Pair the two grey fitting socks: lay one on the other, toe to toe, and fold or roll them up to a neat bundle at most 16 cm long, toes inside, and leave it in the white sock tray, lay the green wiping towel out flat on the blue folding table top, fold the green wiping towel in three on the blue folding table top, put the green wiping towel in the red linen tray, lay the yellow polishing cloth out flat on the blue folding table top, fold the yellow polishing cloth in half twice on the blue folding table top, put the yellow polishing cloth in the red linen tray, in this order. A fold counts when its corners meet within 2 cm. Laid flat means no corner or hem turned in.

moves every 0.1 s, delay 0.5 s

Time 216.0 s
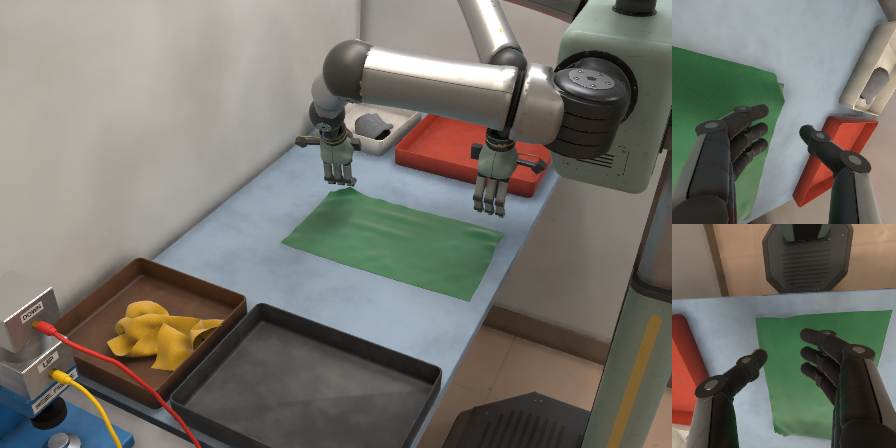C535 R581704564508599510457513410038t500472645i523527646m500527646r477527646e565595618 L501711608516586549519449584036t500527645i523474647m500474647r477474647e505610509

R466500532495482501500 L488496481491485496500
R467501531495482501500e521499521 L488497482491486496500
R466501531495482502500 L487497482490485497500
R467501527495482502500 L488497483490485497500
R467502524496482501500 L489498483491486497500
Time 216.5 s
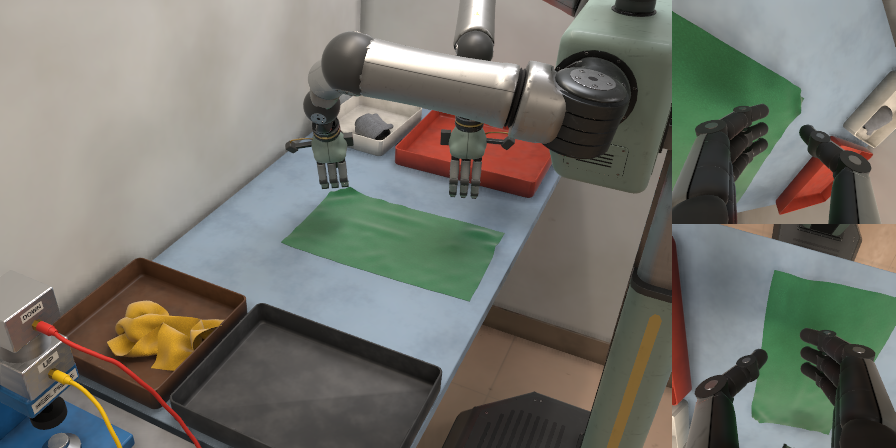C535 R565705583504600503487503401038t500472645i523527646m500527646r477527646e580593640 L494709599510592537493463593036t500527645i523474647m500474647r477474647e505605508

R464503522496482499500e493501495 L489499482492485498500
R462503519496482499500 L489500482493484500500
R462505519497482499500 L489501482494483500500
R462509519498482499500e480517485 L489502482494483500500
R463511518497483498500 L489502483494484500500
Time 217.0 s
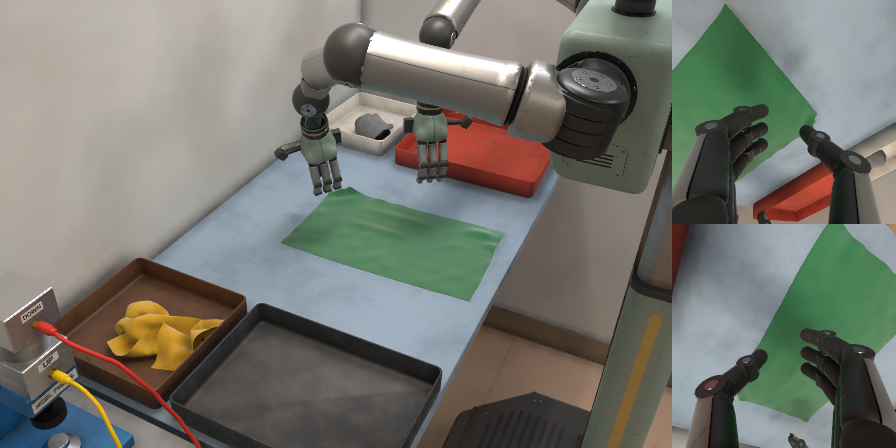C535 R546706599502600494521494402038t500472645i523527646m500527646r477527646e588593648 L487708589508597523465481592036t500527645i523474647m500474647r477474647e505603509

R465512518497482498500e475522477 L489504484494484501500
R467512518497482499500e475525475 L490505484494484501500
R469515516497483499500e474530471 L491506483494484500500
R472520514498485499500e472536465 L490507484494483500500
R476524511499488499500 L490508485494484500500
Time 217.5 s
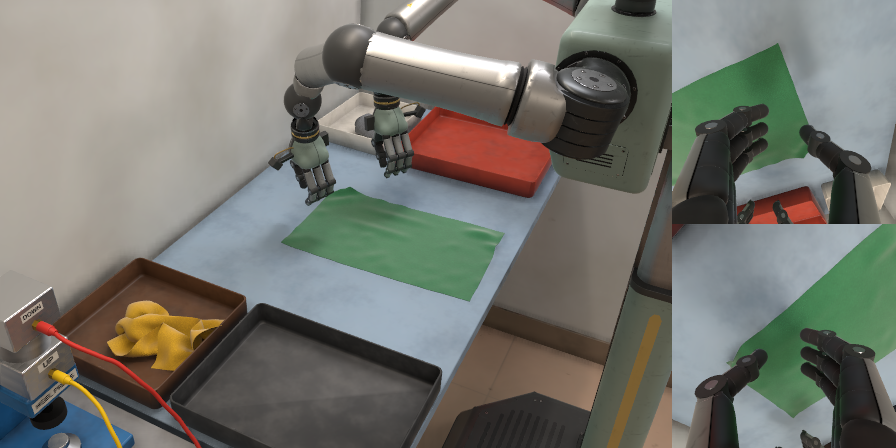C535 R523711611510599488554485417038t500472645i523527646m500527646r477527646e579598641 L480709579502599512435492576036t500527645i523474647m500474647r477474647e505604508

R482524508499493500500e481538462 L492506488495487500500
R489520505 L495504490496491500500
R497512503 L498501495498495501500
R500503501
L502499499500500500500
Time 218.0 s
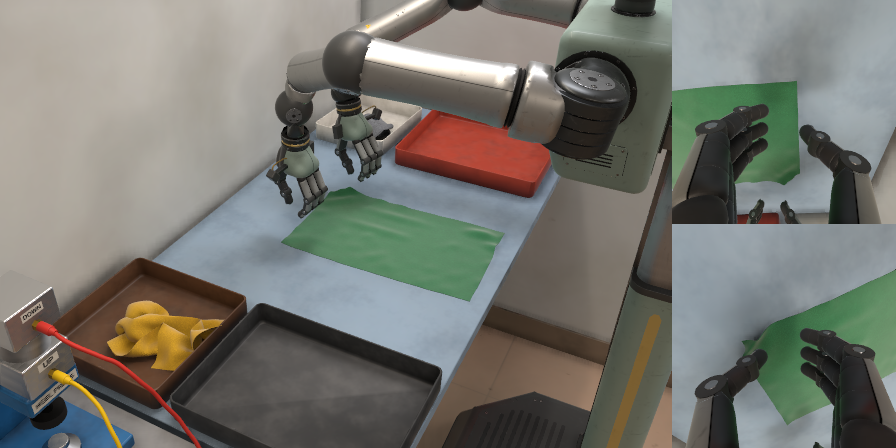C535 R509720619517598487573479435038t500472645i523527646m500527646r477527646e565614624 L475713571500600502417499556036t500527645i523474647m500474647r477474647e505607510

L502499499
hold
hold
hold
hold
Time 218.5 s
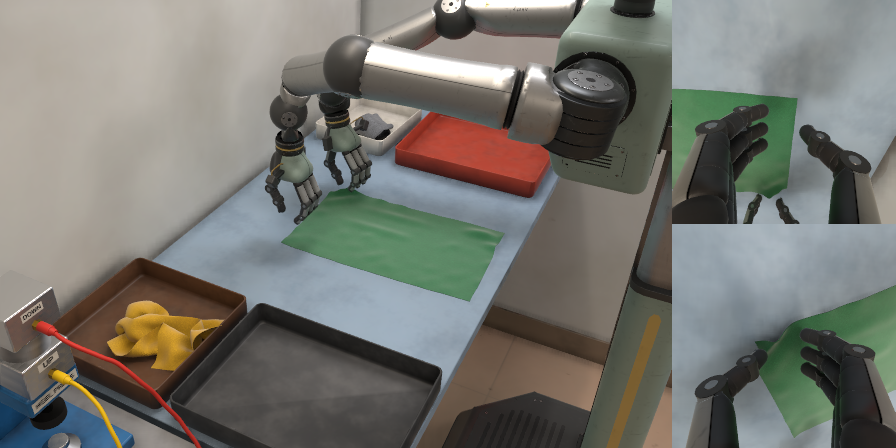C535 R505726620516598487574479436038t500472645i523527646m500527646r477527646e562622617 L473714569499600499412500548036t500527645i523474647m500474647r477474647e505609510

R504498499
hold
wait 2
R503500500
R504503499
R503506499
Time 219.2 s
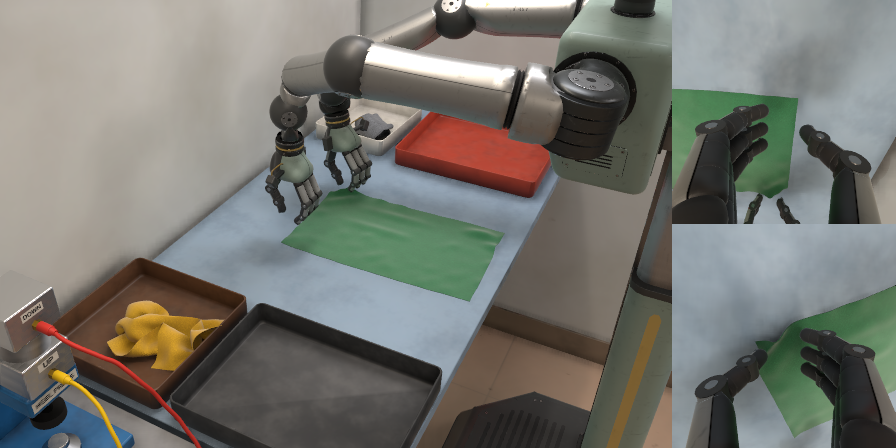C535 R505726620516598487574479436038t500472645i523527646m500527646r477527646e563622618 L473714569500600499412500548036t500527645i523474647m500474647r477474647e505609511

R502507499
R502507499e498513490
R502507499
R503506499
R503504499
hold
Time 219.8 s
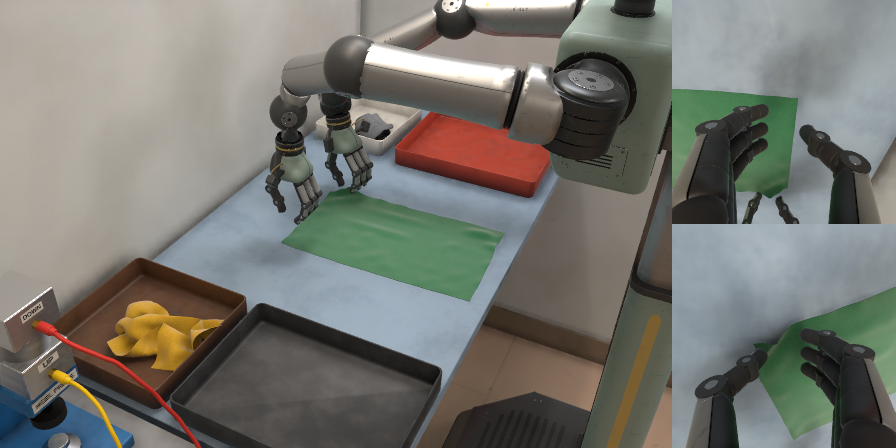C535 R505728620516598487574479436038t500472645i523527646m500527646r477527646e562624617 L473714569500600499412500548036t500527645i523474647m500474647r477474647e505609511

hold
hold
R503500500
hold
hold
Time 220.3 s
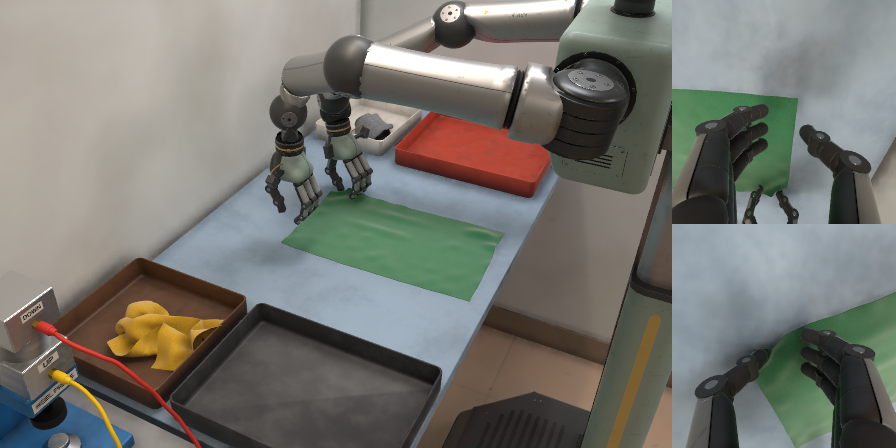C535 R505732620516598487574479436038t500472645i523527646m500527646r477527646e562627615 L473714569500600499412500548036t500527645i523474647m500474647r477474647e505609511

R503501499
hold
R503500499t500498501
R503500499500500500500
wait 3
R502500501t500497501
R500500503
R499500503
R499501503
R499501503t500496501
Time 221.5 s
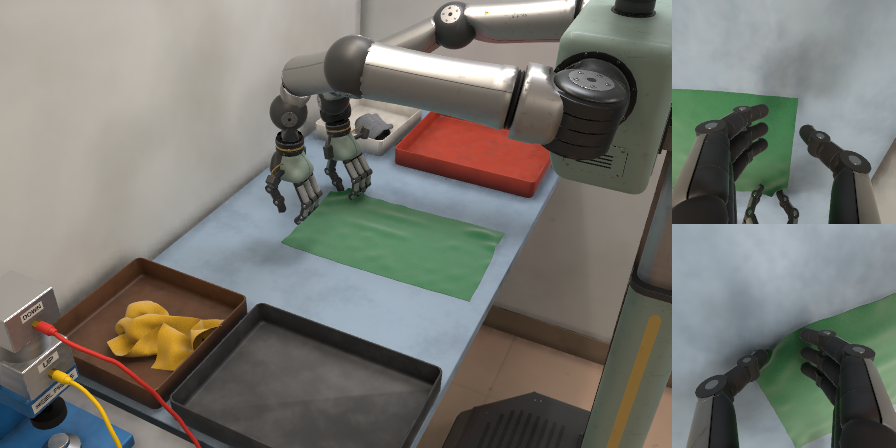C535 R505732620516598487574480436037t500472645i523527646m500527646r477527646e562627615 L473714569500600499412500548036t500527645i523474647m500474647r477474647e505609511

R500501504
R499501504
R500501503
Rt500494501
hold
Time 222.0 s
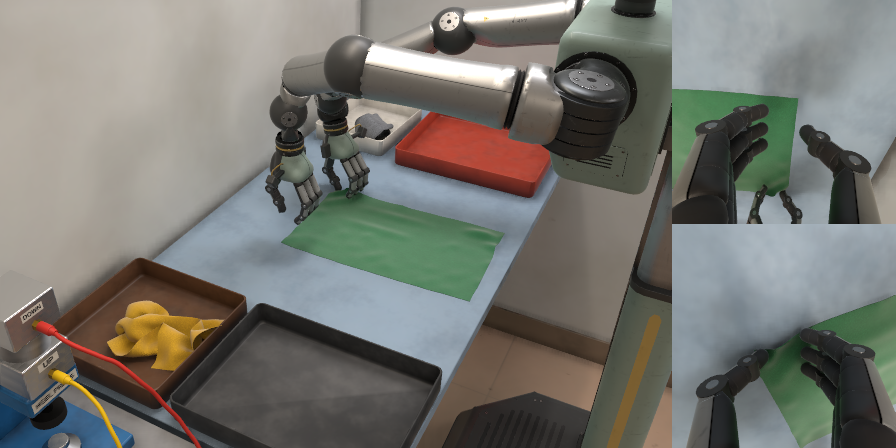C535 R503732622516598487574480436036t500473645i523527646m500527646r477527646e561630611 L473714569500600499412500548036t500527645i523474647m500474647r477474647e505609511

hold
R503496499t500493501
R503492500500500500500t500493502
R503488500501499501500t500498501
R504484499501498502500t500502499
R505481499503495505500t500504499
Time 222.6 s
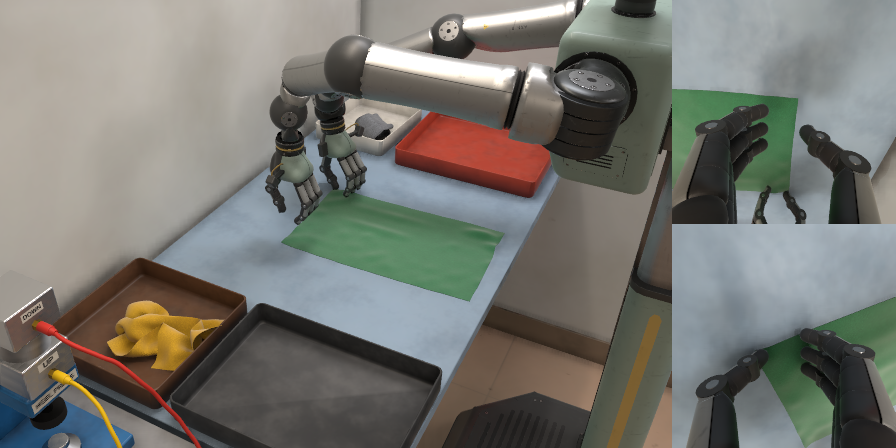C535 R502732624516598487574480436037t500473645i523527646m500527646r477527646e561632609 L473714569500600499412500548036t500527645i523474647m500474647r477474647e505609511

R504481499505492507500
R502480498506490508500
R501482497505490508500
R501485497504492507500t500501500
R501489497503494505500
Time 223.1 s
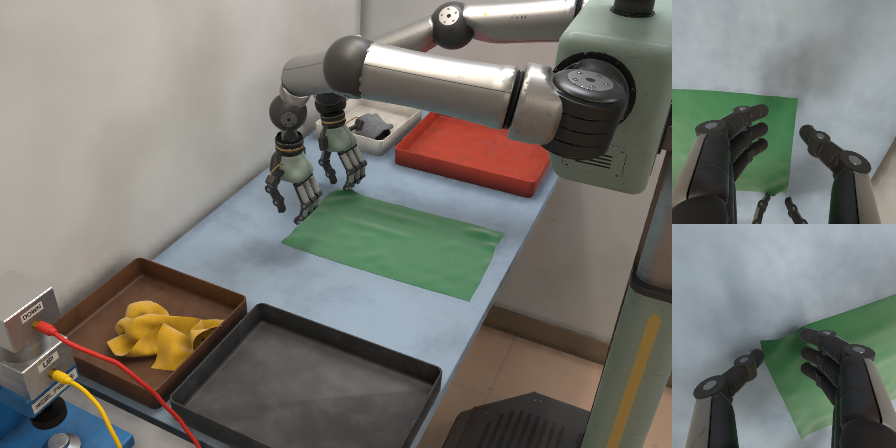C535 R502726624512599490577484439040t500469645i523527646m500527646r477527646e562623617 L473714569500600499412500548036t500527645i523474647m500474647r477474647e505609511

hold
hold
hold
R502499500
hold
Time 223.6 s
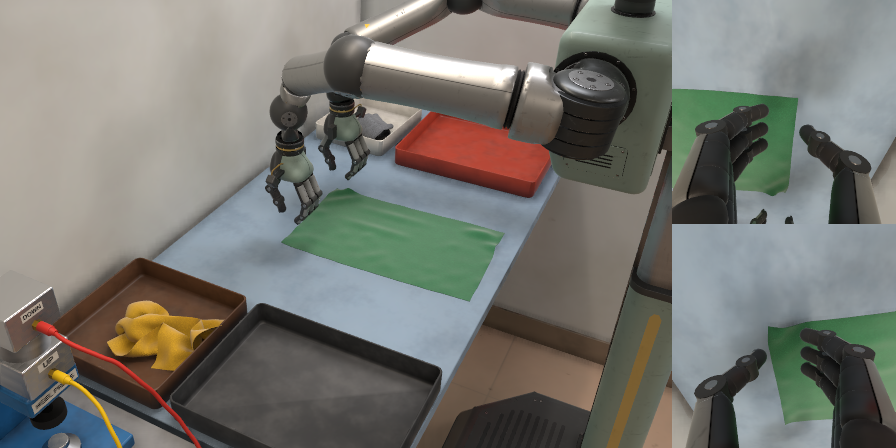C535 R501717623500600500587500451039t500471645i523527646m500527646r477527646e569611630 L473714569500600499412500548036t500527645i523474647m500474647r477474647e505609511

hold
hold
R501499499
hold
R500499499
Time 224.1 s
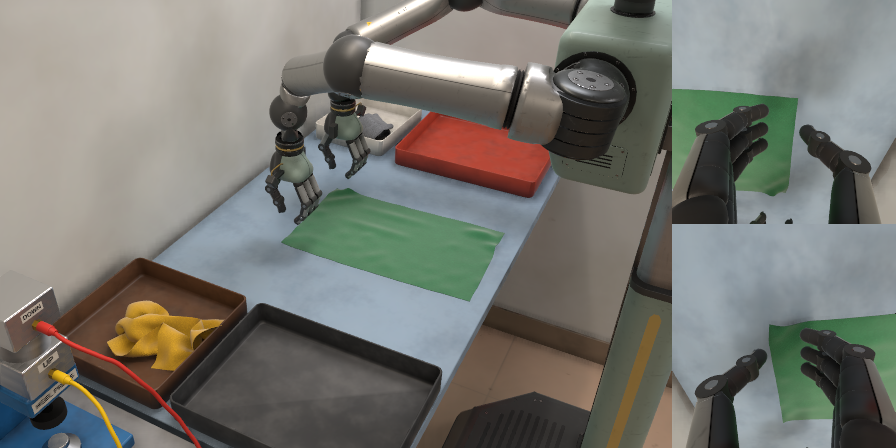C535 R501717623500600501588501452038t500471645i523527646m500527646r477527646e569611630 L473714569500600499412500548036t500527645i523474647m500474647r477474647e505609511

R500499499
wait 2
R502503500t500502500i500499500m500499500r500499500 L501503499
R501506500t500503499 L501507499
R501510499t500507499i500497500m500497500r500497500 L502512499
R502513498t500501500i500500501m500500501r500500501 L503515499
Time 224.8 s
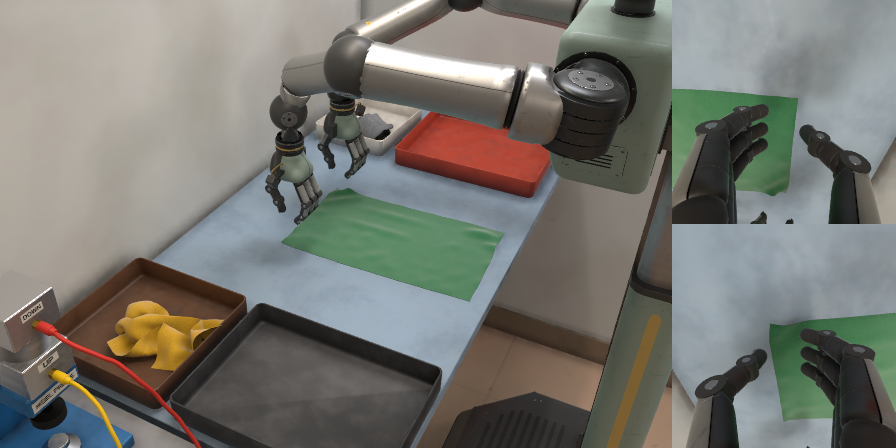C535 R501717623500600501588501452038t500471645i523527646m500527646r477527646e569611629 L473714569500600499412500548036t500527645i523474647m500474647r477474647e505609511

R503515497i500499500m500499500r500500501 L504517499
R503514498 L503516499
R503513498 L504516498
R503513498r500500499 L504515498
R502510498 L503512499
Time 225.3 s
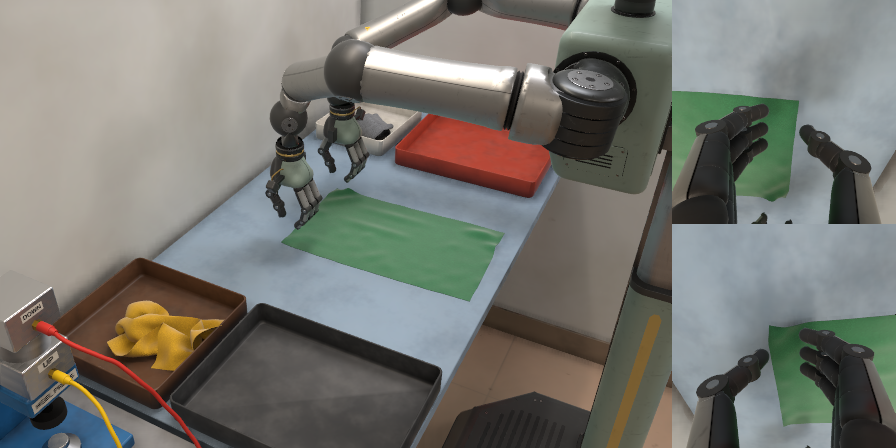C535 R501721623500600500588500452033t500475644i523525647m500525646r477525646e568614629 L473719569500600499412500548036t500527645i523474647m500474647r477474647e505612511

R502506498i500501500 L502509499
R502503498 L501504499
hold
hold
hold
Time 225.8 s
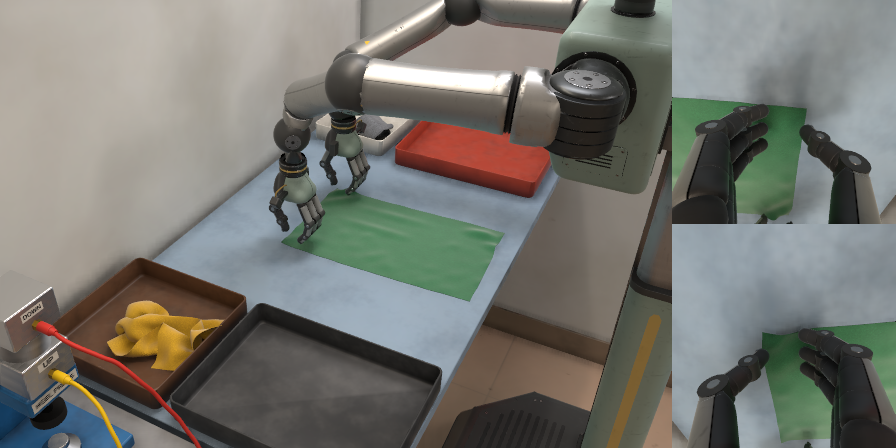C535 R502729622500600501588500452034t500474645i523525646m500525646r477526646e567619628 L474728568500600499412500548036t500527645i523474647m500474647r477474647e506618512

hold
hold
R502499501 L501499498
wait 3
R501501499 L502501499
R501503498 L502503499
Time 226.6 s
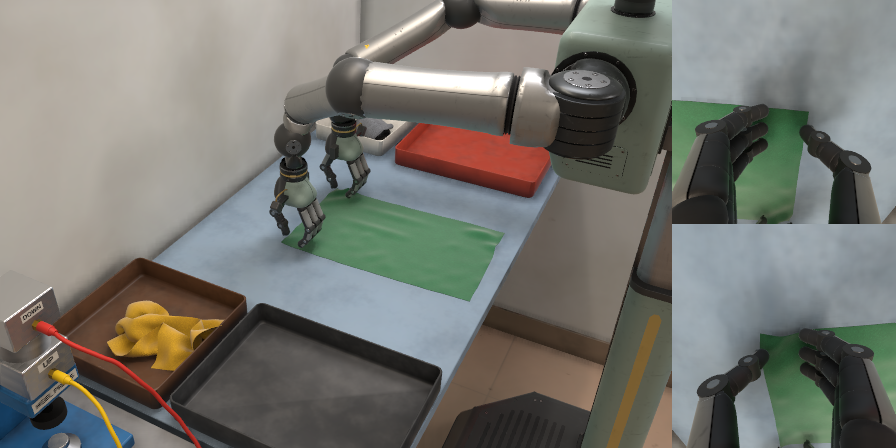C535 R502730621500600500588501452034t500473645i523526646m500525646r477526646e567620627 L474729568500600499412500548036t500527645i523474647m500474647r477474647e506619512

R501503498 L502504499
R501503499 L501504499
R501502499 L501503500
hold
hold
hold
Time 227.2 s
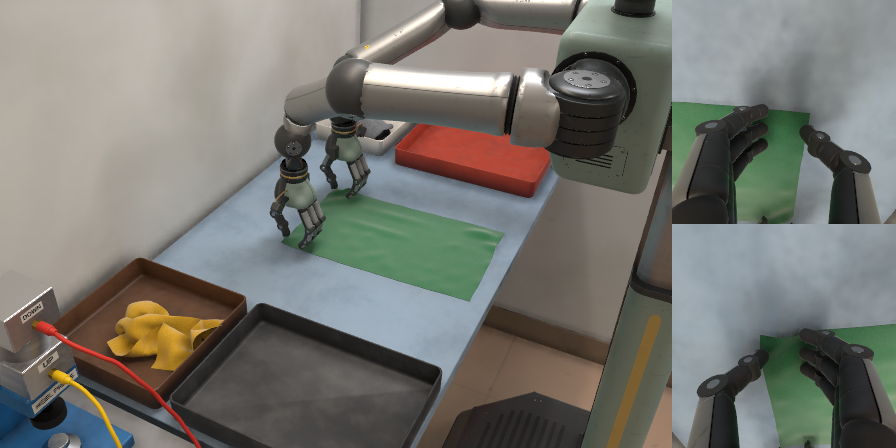C535 R502731621500600500588500452034t500473645i523526646m500525646r477526646e567621627 L475730568500600499412500548036t500527645i523474647m500474647r477474647e506619513

hold
R501500500 L501500499
R501502500 L501501499
R502502499 L501502499
R502502499 L502502499
L502502499
R501501500
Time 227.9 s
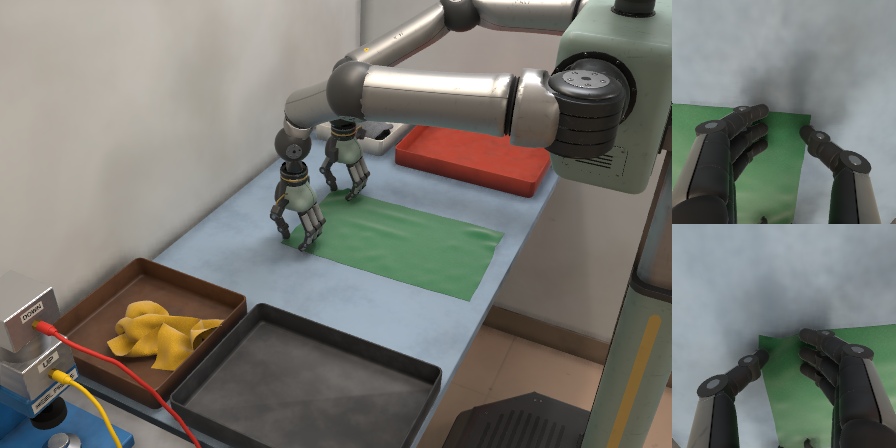C535 R502732621500600501588501452034t500473645i523526646m500525646r477526646e567622626 L475732568500600499412500548036t500527645i523474647m500474647r477474647e506620513

R501502500m500501500
hold
Ri500500501r500500501
Rm500501501
Rt500503500i500497500m500498500r500497500 Lt500496500i500505500m500503500r500503500
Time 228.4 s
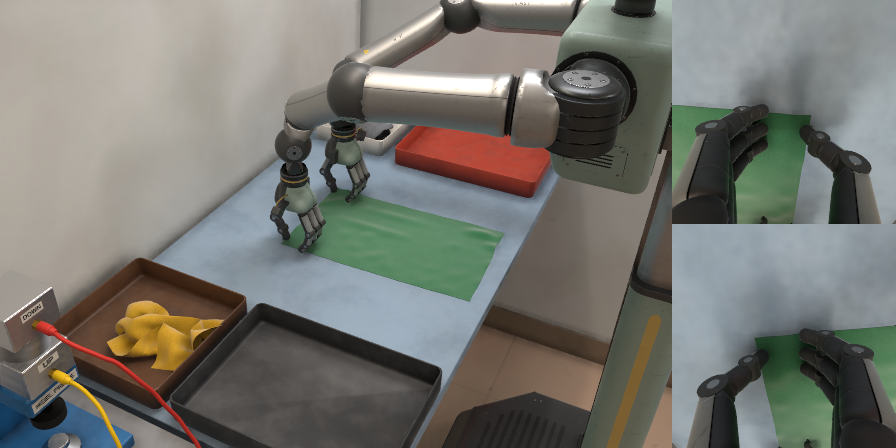C535 R502733621500600501588501452034t500473645i523526646m500525646r477526646e567622626 L475733568499600499412500548036t500527645i523474647m500474646r477474647e506621513

Rt500505500i500495500m500496500r500495500 Lt500495500i500506500m500505500r500505500
Rm500495500 Lt500495500i500506500
R501501500t500505500i500496500r500495500 Lt500495500i500506499m500505500r500505500
Rt500505500i500496500m500496500r500496500 L502503499t500495500i500506499m500504500r500505500
Rt500505500i500496500m500496500r500496500 L502502499t500495500i500506500m500504500r500505500
Rt500505500m500496500r500496500 Lt500495500i500505500m500504500r500505500
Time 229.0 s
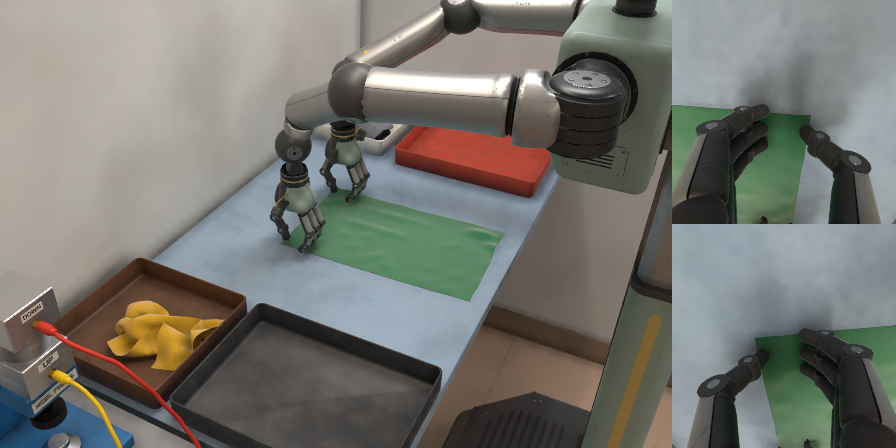C535 R502733621500600500588500452031t500475645i523524646m500524646r477524646e567623626 L475733568499600499412500548032t500526645i523477647m500476646r477476647e506621513

R501502500t500505500i500496500m500496500r500496500 Lt500495500i500505500m500504500r500505500
Rt500505500m500496500r500496500 Lt500495500i500505500m500504500r500505500
Rt500505500i500497500r500496500 Lt500496500i500505500m500504500r500505500
R502501499t500505500i500497500m500496500r500496500 Lt500496500i500505500m500504500r500505500
Rt500505500i500497501r500496501 Lt500496500i500505500m500504500r500505500
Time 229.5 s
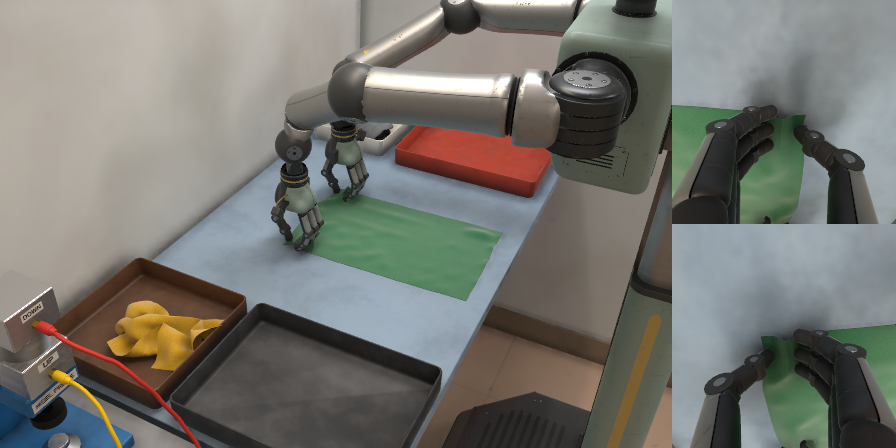C535 R502733621500600500588500452018t500482645i523518646m500518646r477518646e567622626 L475733568499600499412500548020t500519645i523485647m500482646r477483647e506621513

Rt500505500i500497501m500496501r500496501 Lt500496500i500505500m500504501r500505500
R501502500t500505500i500497500r500496500 Lt500496501i500505500m500504501r500505500
R501502500t500505500i500496500m500496500r500495500 Lt500496500i500506500m500504500r500505500
Rt500505500i500496500m500495500r500495500 L501503499t500495500i500506500m500505500r500505500
Rt500505500i500496500m500495500r500495500 L501503499t500495500m500505500r500505500
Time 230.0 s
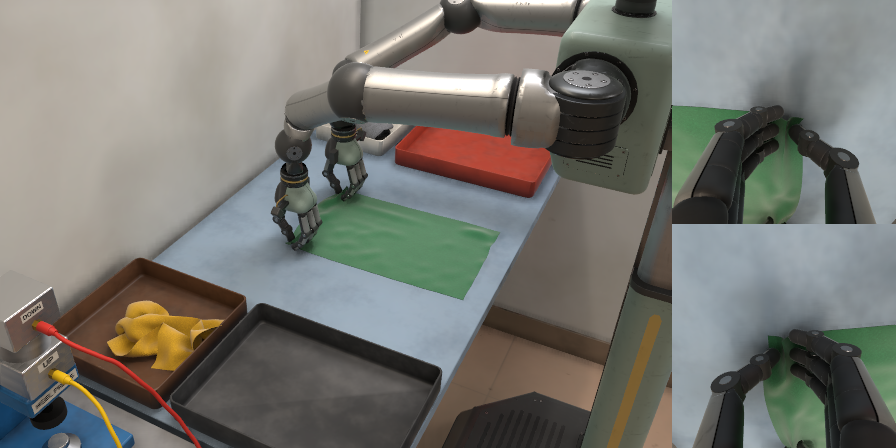C535 R502733621500600501588501452007t500488645i523514646m500513646r477513646e567622626 L475733568499600499412500548008t500514644i523492647m500488646r477489646e506621513

Rt500501500i500496501m500497500r500495500 Lt500499500m500501500r500506500
Rt500501499i500496500m500500499r500494499 Lt500496499i500502499m500503499r500502499
R502502500i500495500r500494499 L502503498t500492497i500503498m500505498r500504498
Ri500494500 L502502498t500490496i500504498m500506498r500504498
Lr500504498
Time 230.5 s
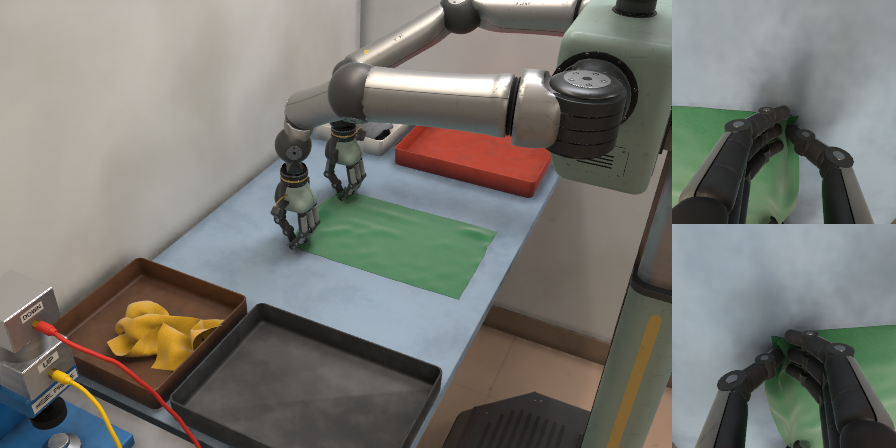C535 R502733621499600500588501452001t500492646i523508646m500510647r477507647e567622626 L474732568499600499412500548002t500510646i523499647m500491647r477495647e507621513

Rt500504499i500500499m500498500r500499500
R501501500t500507497i500500499m500496499r500498499
Rt500510496i500499498m500495498r500496498 L501502499
Rt500509496i500498499
hold
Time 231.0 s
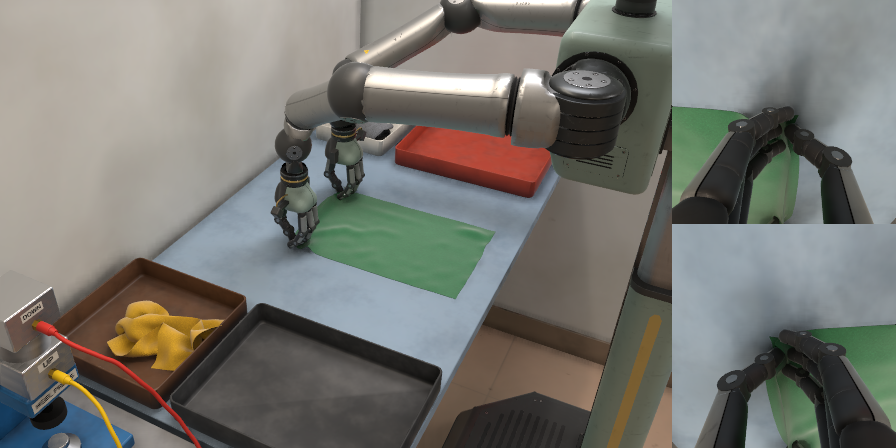C535 R502733621500600500588501452002t500491645i523502647m500511647r477502647e567622626 L475732568499600499412500548001t500510645i523503645m500491647r477497647e506621513

hold
Rt500511495i500498499m500494498r500495498 Lt500489495i500501499m500508497r500504498
Rm500493498 Li500502499
Ri500497499 Lm500509497r500505498
Ri500498499 Lt500489495
Lr500504498
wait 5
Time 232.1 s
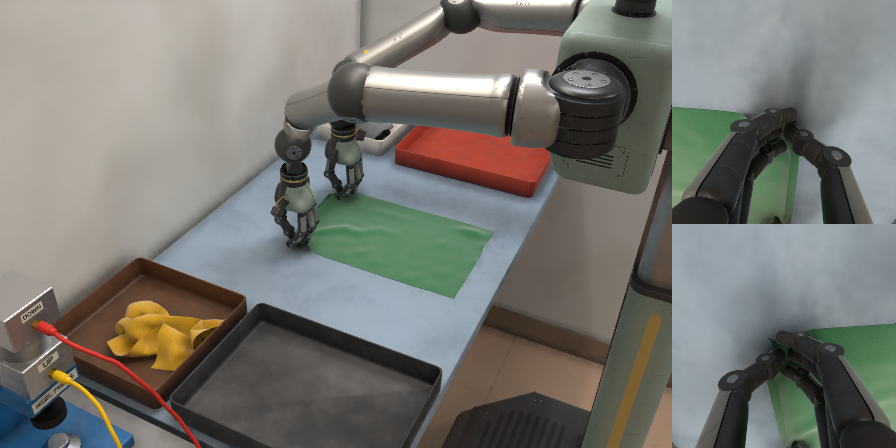C535 R502733621500600500588501452000t500493645i523500644m500511647r477501646e567622626 L475732568500600499412500548001t500509645i523506644m500490647r477499646e506621513

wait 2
R502500499 L501501499
L501500499
R502499500
L501499498
R501498500
L501499499
R502498500 L501498499
R502497500 L501496499
R501494500 L501495499
R501493500 L501494500
R502494500 L501493500
R502494500 L502493499
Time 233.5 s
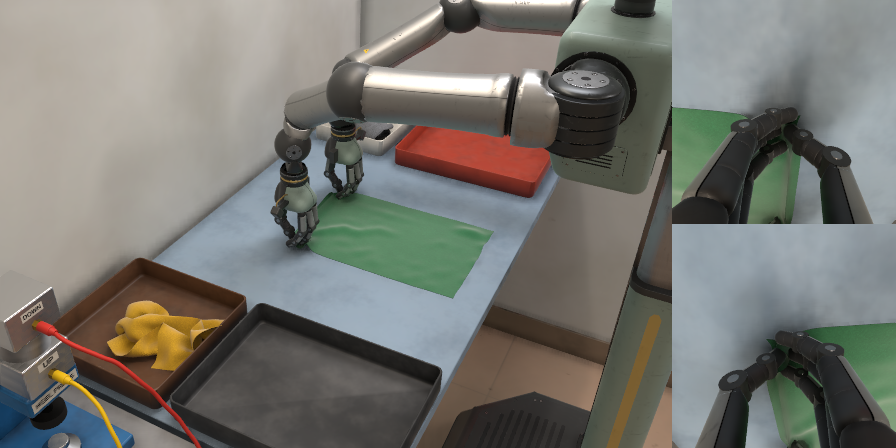C535 R502732621500600500588500452001t500493645i523500644m500512647r477501646e567622626 L475732568500600499412500548000t500508645i523506644m500490647r477499646e506621513

R501493500 L502494498
R501493499 L501494498
R502493499 L501494499
R502495500 L501495500
hold
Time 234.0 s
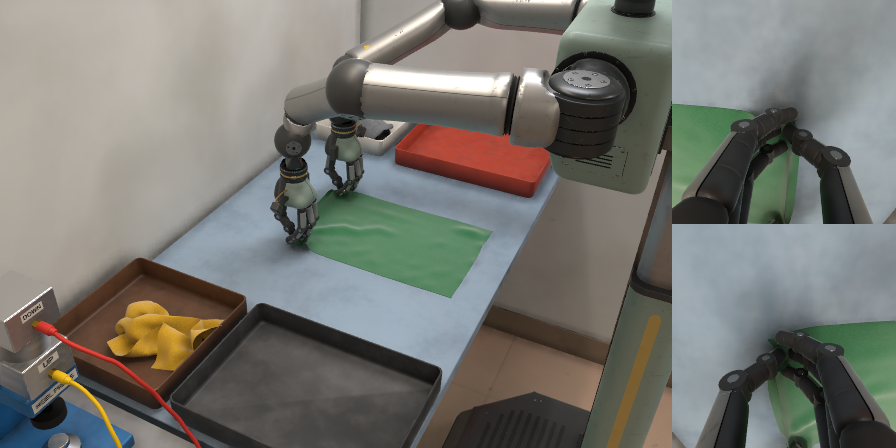C535 R502729621500600500588501452000t500493645i523500644m500512647r477501646e567620627 L475729568500600499412500548000t500508645i523506644m500490648r477499645e506619512

hold
hold
hold
hold
hold
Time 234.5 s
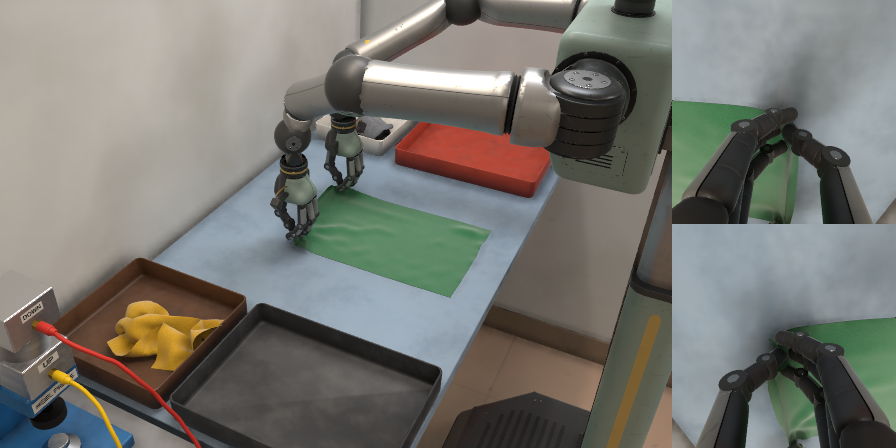C535 R502727621500600500588501452000t500493645i523500644m500512647r477501646e568618628 L475727568500600499412500548000t500507645i523506644m500490648r477500645e506617512

hold
hold
hold
hold
R503496499501500501500 L503496498500500501500
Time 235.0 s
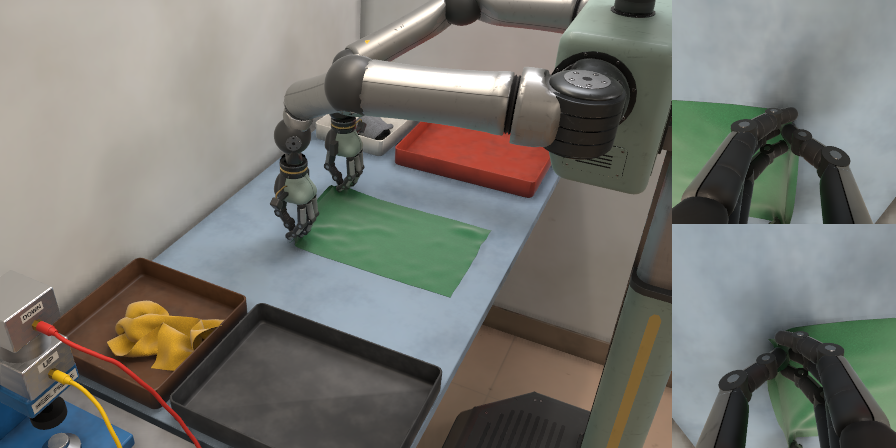C535 R502727621500600500588501452000t500493645i523500644m500512647r477501646e568618628 L475727568500600499412500548000t500507644i523506644m500489648r477500645e506617512

R505492498502500503500 L504492497501500503500
R507489497502500504500 L506488497503500504500
R509487496502500505500 L509487496503500505500
R511487495503500506500 L510487495503500505500
R512487494503500506500 L510488495503500505500
R512488494503500506500 L509489494503500506500
R512488494503500506500 L510489494503500506500
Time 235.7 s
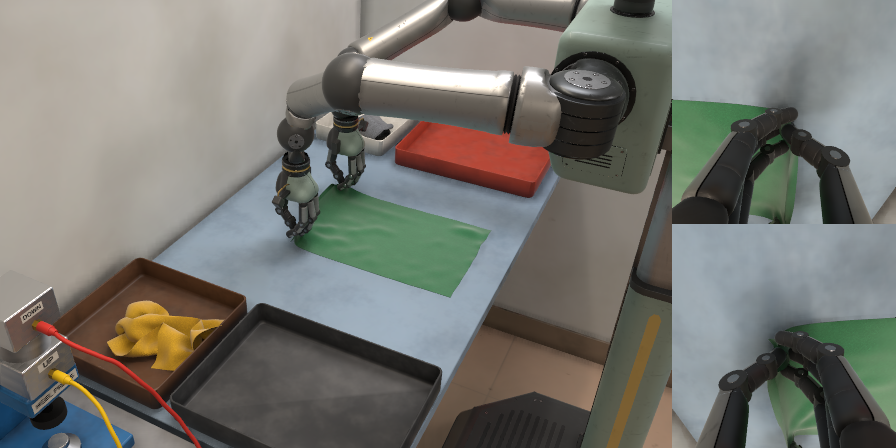C535 R503725620496600503587505452000t500493645i523500644m500512647r477501646e570615632 L476725568496600501412496548000t500506644i523506644m500489648r477500645e504614508

R513489494503500506500 L512490494504500506500
R513490494503500506500 L513490494504500506500
R513491494503500506500 L514491493503500506500
R513492494503500506500 L514491493503500506500
R513494493504500506500 L515493492503500507500
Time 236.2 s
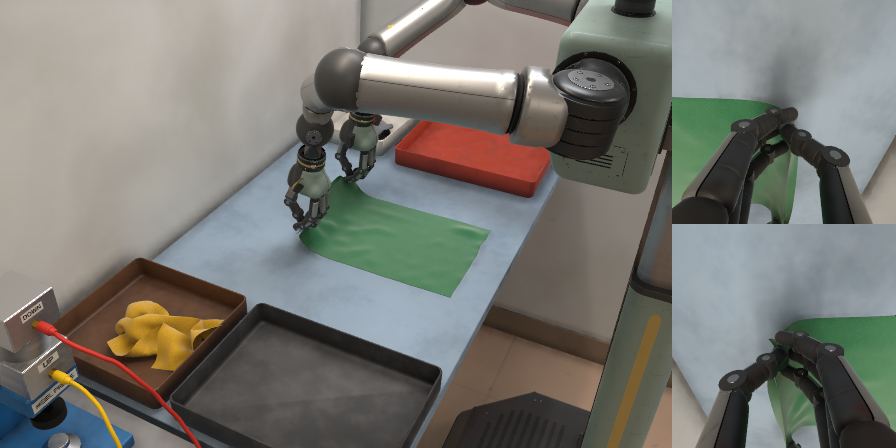C535 R508718617485598508586517453000t500493645i523500644m500512647r477501646e577609640 L480718565485599507414484548000t500506644i523506644m500489648r477501645e501609498

R514495493504500507500 L515495492503500507500
R515498492503500507500 L515498491504500506500e500497494
R515500492503500506500e501499501 L514500491504500506500
R516502493504500506500 L515501491503500507500
R516502493504500506500 L515502492503500506500
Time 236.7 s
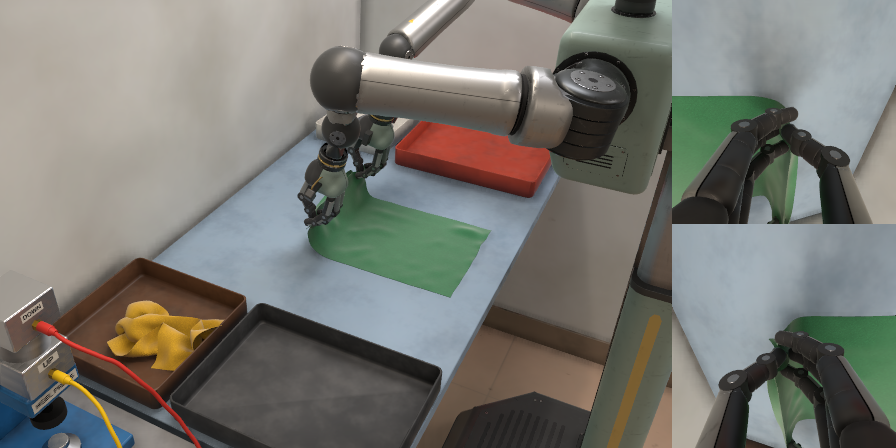C535 R515714614474595515584530454000t500493645i523500644m500512647r477501646e581606645 L487714562474596513416470546000t500506644i523506644m500489648r477501645e500606490

R516504493503500506500 L515504492503500506500
R515504493503500506500 L514503492503500506500
R515505493503500506500 L514504492503500506500
R515505493504500506500 L514504491503500506500
R514506493504500506500 L514505492503500506500
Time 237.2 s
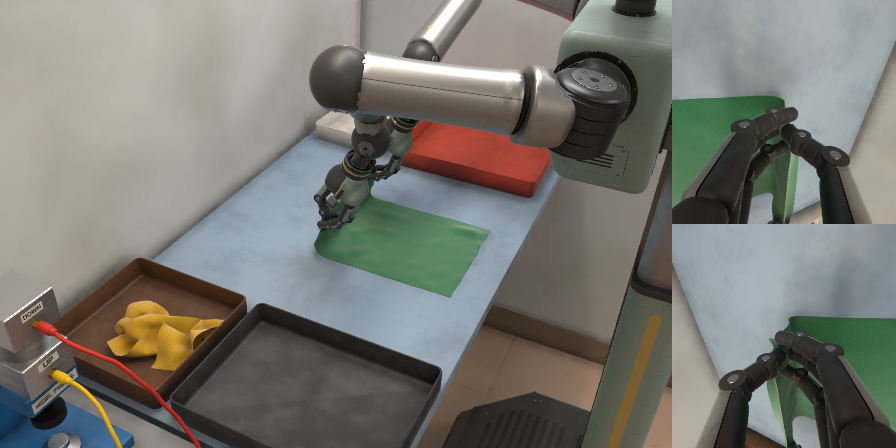C535 R522714610462590521579543457000t500493645i523500644m500512647r477501646e583606646 L495714557463591520421458544000t500506644i523506644m500489648r477501645e500605487

R514506493503500506500 L514507493503500506500e499519501
R514507494502500505500 L513508493503500505500e499525496
R514509494502500504500e491511492 L513509493503499505500
R513510494503500505500 L512509494502500505500
R512509494503501505500 L511509495502500505500
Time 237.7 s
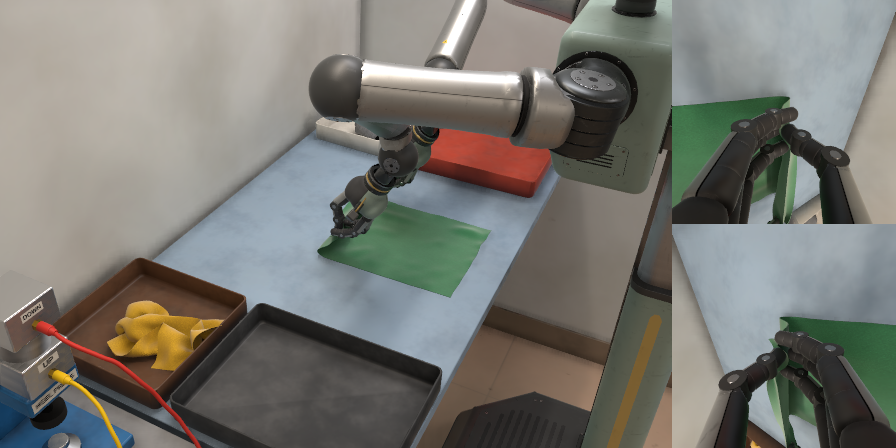C535 R530717606452584526574555460000t500493645i523500644m500512647r477501646e581610645 L502717553453584525426446541000t500506644i523506644m500489648r477500645e500609488

R510508495502501503500 L509508496502500504500
R507505496502500502500 L508506497e501511501
R505502498501500502500 L505503498501500501500
L502500499
hold
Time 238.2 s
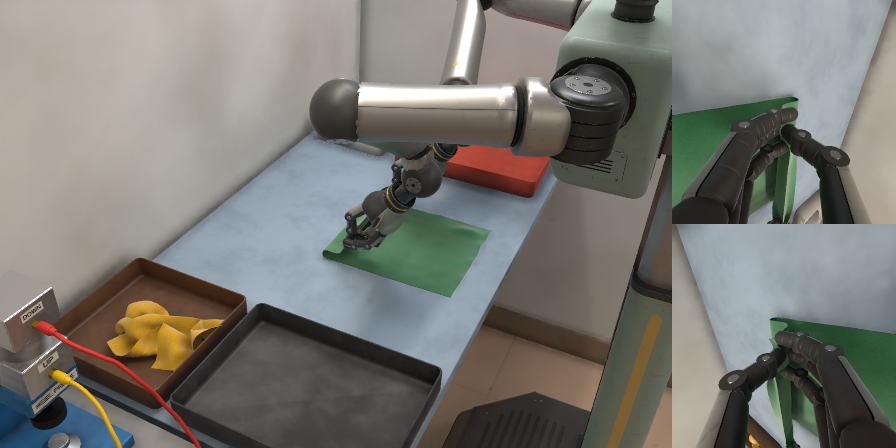C535 R536722603445578530568563463000t500493645i523500644m500512647r477501646e576617639 L508722550445578529431438538000t500506644i523506644m500489648r477500645e500619490

hold
hold
hold
hold
hold
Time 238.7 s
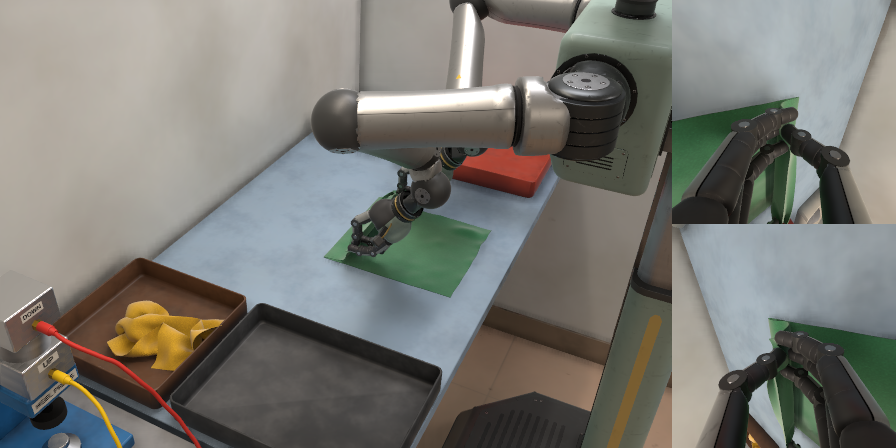C535 R538723602443576531567565463000t500493645i523500644m500512647r477501646e574620637 L509723549444577531433436537000t500506644i523506644m500489648r477500645e500623491

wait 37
R502500499 L502500499500499501500
R503501499501500501500 L504502499501499502500
R504502499502500502500 L505503499501500503500
R504503499501500503500 L504503498501500503500
R504503498501500503500 L505503498501499503500
R504503498502501502500 L505504498501499503500
R504503498502501502500 L505504498501500503500
R504503498501500503500 L504504498502500503500
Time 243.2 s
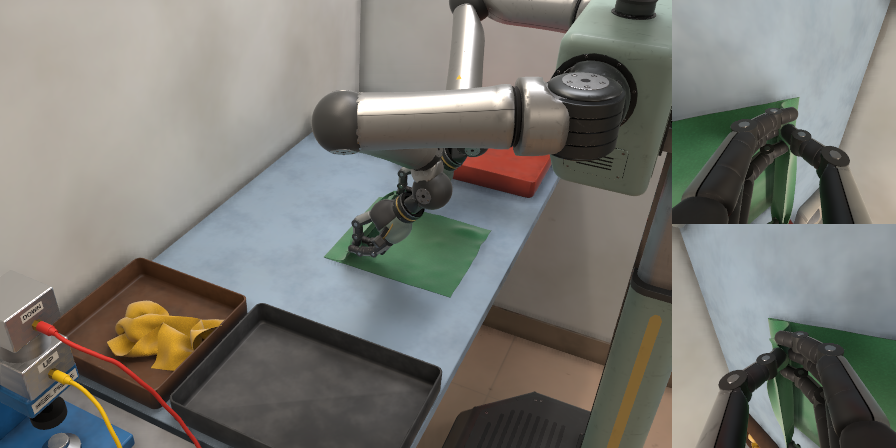C535 R538724602442575532566566464000t500493645i523500644m500512647r477501646e573622636 L510724549442576531434435536000t500506644i523506644m500489648r477500645e501625492

R505503497501500502500 L505504498e502511496
R506503497501500502500e495506489 L506503498501500502500
R505503497501500502500e492502485 L506502498e503514493
R504503498e491499484 L505502498501500502500
R503501499501500501500 L503501498e501509494
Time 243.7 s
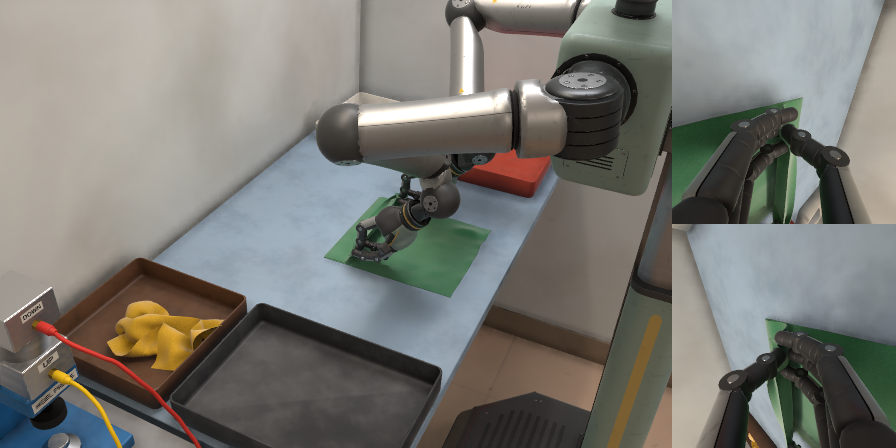C535 R540726601439571534563570466000t500493645i523500644m500512647r477501646e571627632 L512727548438571532437430534000t500506644i523506644m500489648r477500645e502632495

hold
hold
R503500500500501500500
hold
hold
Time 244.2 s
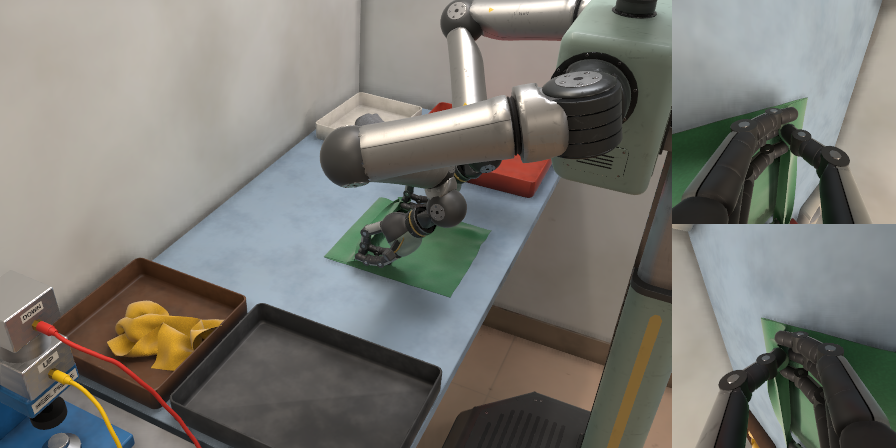C535 R541728600437569535561572467000t500493645i523500644m500512647r477501646e567629625 L514729547436570533439428534000t500506644i523506644m500489648r477500645e504641490

hold
hold
Re499495501
R503499499499500500500e498492498 L503499499499500499500e499499496
R504500498499500499500e496490496 L505498499499500498500
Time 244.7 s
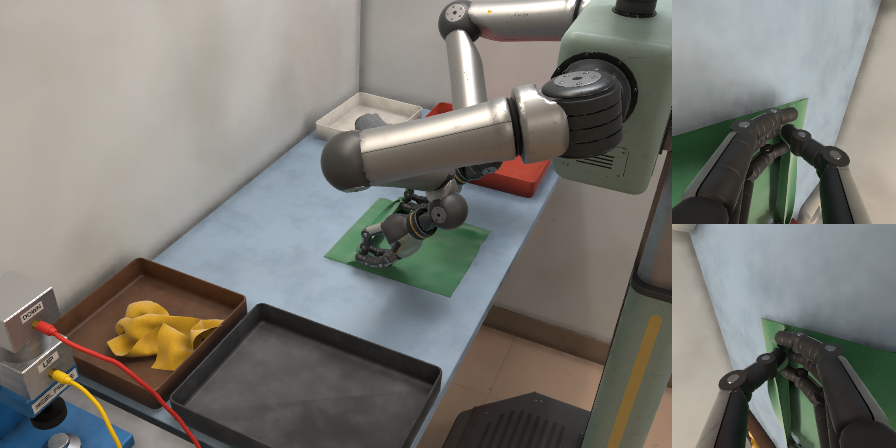C535 R542728600437569535561572467000t500493645i523500644m500512647r477501646e567629624 L513729547436569534440428533000t500506644i523506644m500489648r477500645e504640490

R504501497499500498500e496491496 L506498498499500497500e500504489
R503499497 L505496500
R504500498 L505498500500500499500e500503492
hold
hold
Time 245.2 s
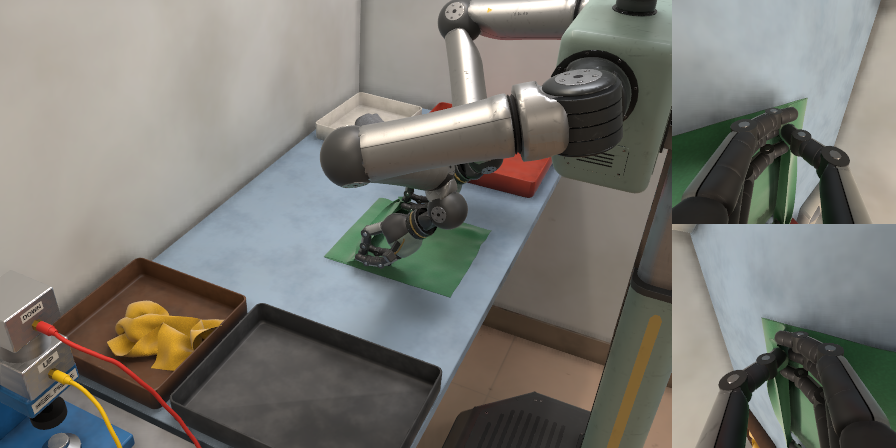C535 R542728600437570534561572466000t500493645i523500644m500512647r477501646e566627623 L514729547437570533439429534000t500506644i523506644m500489648r477500645e504640489

R502500499
hold
hold
hold
hold
